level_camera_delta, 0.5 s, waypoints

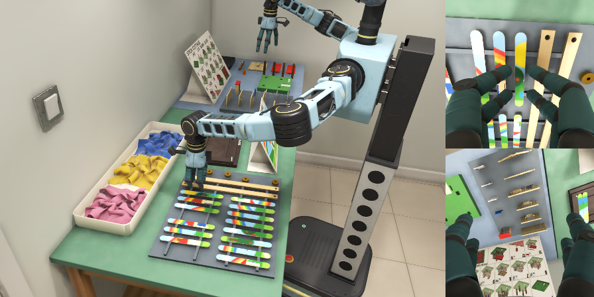R 217 477 1572, 0 100 0, -48 0 -88, 112, tips 19 -66 131, 19 66 131, -19 66 131, -19 -66 131. L -69 724 883, 0 100 0, 15 0 99, 18, tips 19 17 131, 19 -17 131, -19 -17 131, -19 17 131. Base. Camera 798, 1 56 83, 100 -2 0

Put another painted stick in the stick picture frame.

R500500500500500500500 L506544500500502500499t500500500i500500500m500500500r500500500 B500500500
